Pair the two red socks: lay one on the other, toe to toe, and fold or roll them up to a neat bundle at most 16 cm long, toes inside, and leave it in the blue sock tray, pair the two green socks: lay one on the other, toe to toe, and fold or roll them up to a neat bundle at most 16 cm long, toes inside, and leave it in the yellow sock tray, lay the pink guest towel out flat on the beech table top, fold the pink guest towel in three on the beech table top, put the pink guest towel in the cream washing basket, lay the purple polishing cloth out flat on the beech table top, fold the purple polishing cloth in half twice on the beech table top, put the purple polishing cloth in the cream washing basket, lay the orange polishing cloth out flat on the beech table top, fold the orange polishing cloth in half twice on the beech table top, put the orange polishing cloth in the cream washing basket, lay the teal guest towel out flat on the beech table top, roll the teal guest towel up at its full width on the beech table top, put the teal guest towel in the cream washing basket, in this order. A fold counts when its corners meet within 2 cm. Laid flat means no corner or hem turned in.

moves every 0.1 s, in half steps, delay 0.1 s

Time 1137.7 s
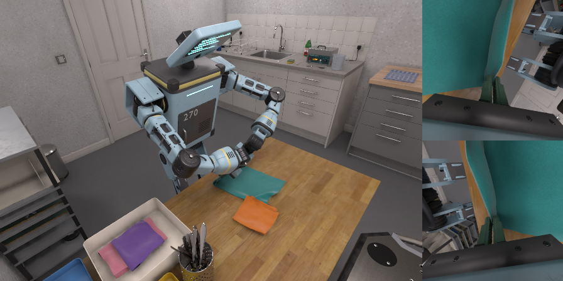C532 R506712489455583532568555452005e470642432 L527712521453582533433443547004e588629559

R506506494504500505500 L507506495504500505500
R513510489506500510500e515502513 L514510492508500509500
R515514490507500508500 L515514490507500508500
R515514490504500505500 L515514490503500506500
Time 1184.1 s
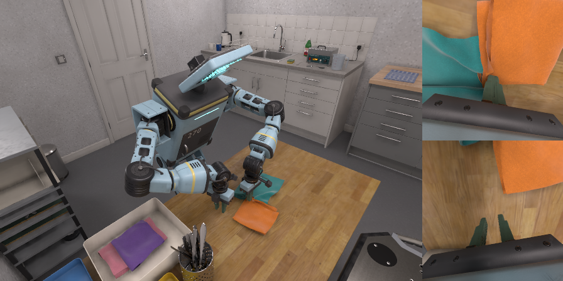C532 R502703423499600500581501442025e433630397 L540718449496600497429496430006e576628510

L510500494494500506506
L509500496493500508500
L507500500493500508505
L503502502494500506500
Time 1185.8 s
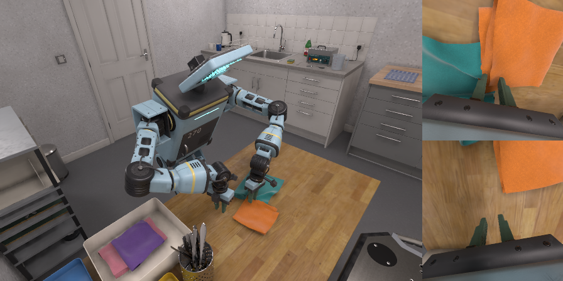C532 R503703423499600500581501442025e433630397 L542719449487599488430483431024e582631516

L514474492500486500500
L522474490500494500503
L531480483e503488502
L539490476500500500503
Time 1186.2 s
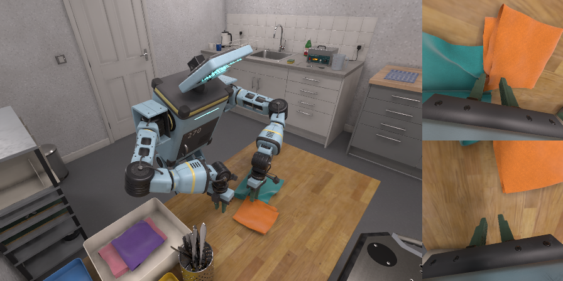C532 R503703423499600500581501442025e433630397 L545714447488599487437483425030e583629517

L541498473
L541502473
L534508478
L526510483
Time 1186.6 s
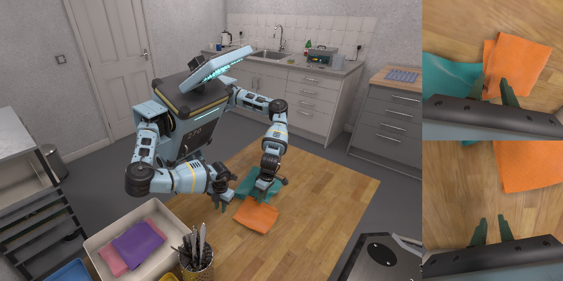C532 R503703423499600500581501442025e433630397 L554713442488599487437483425033e582630516

L513506489
L505502496500500500505
hold
L500500500498500499497
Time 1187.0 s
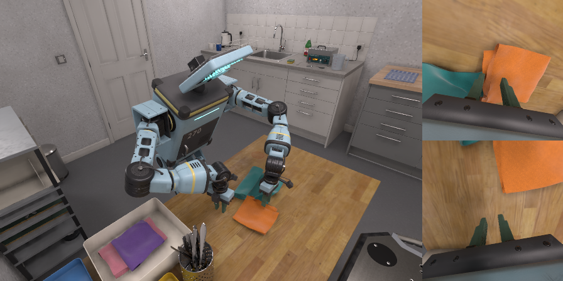C532 R503703423499600500581501442025e433630397 L557714439488599488437483425038e581632516

hold
L500500500500500500500
hold
hold
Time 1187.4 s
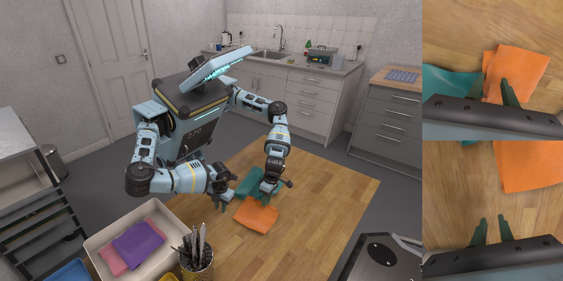C532 R503703423499600500581501442025e433630397 L557714439488598487437483425035e582632516

L497498501498514499500
L495496504498530496500e500492500
L494494506498536496500
L495492504496534495500
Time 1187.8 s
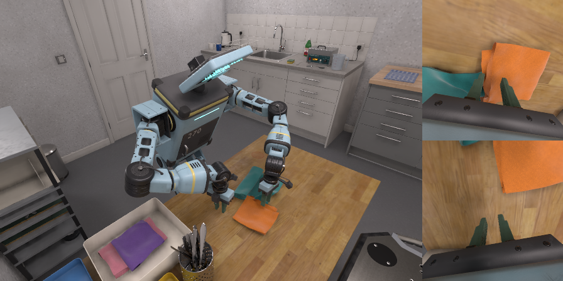C532 R503703423499600500581501442025e433630397 L557714439488598487431483429035e582631516

L494494506498534496500
L493494508498534496503
L492494509498534496500
L492494509496534495497
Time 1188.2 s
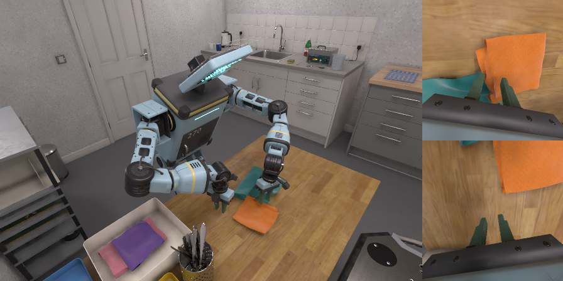C532 R503703423499600500581501442025e433630397 L555713441488599488413484453037e582631516

L490496510496534495500e503490502
L488496509498534496500
L488496509498536496500
L488498509498534496500
